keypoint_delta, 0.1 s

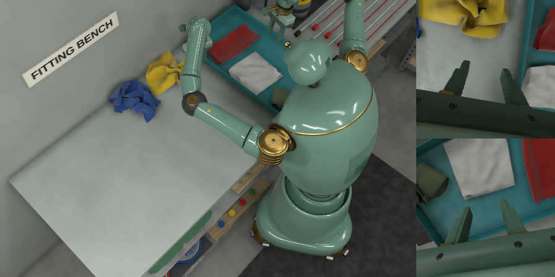R 284 1366 1275, -14 98 -10, -59 0 81, 46. L -38 1406 1164, -5 100 7, 85 0 53, 51. Base. Camera 2330, 1 87 49, 100 -1 0

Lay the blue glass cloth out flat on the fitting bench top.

R500500500500500500500500500 L500500499504500504496501500 B501560500
